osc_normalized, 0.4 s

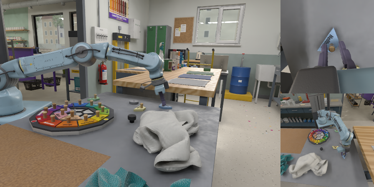R 835 30 32, 31 -3 -95, -10 -100 0, 27. Base. Camera 734 -825 268, -2 97 -23, 100 3 3

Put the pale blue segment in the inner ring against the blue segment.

[0.000, 0.000, 0.000, 0.000, 0.000, 0.000, 0.70, 0.000, 0.000, 0.000]
